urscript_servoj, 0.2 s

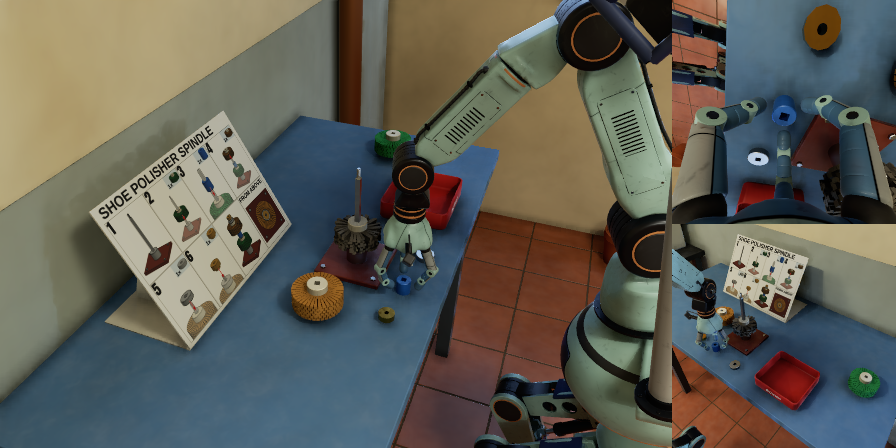R joints -17 10 121 -5 38 28, 358 114 36, 0 0 -100, 99 -13 0, 46, tips 0 -31 147, 27 15 146, -27 15 146. Torso joints 155. Camera 56 994 815, 37 -73 -58, -89 -46 0
servoj([-0.2984, 0.1787, 2.1144, -0.0930, 0.6617, 0.4952])
rq_move(173)
set_thumb([0.000, -0.031, 0.147])
set_index([0.027, 0.015, 0.146])
set_middle([-0.027, 0.015, 0.146])
set_torso([0.155])

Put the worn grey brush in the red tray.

servoj([-0.3036, 0.1307, 2.1054, -0.1001, 0.7090, 0.5023])
rq_move(99)
set_thumb([0.000, -0.055, 0.147])
set_index([0.048, 0.027, 0.146])
set_middle([-0.048, 0.027, 0.146])
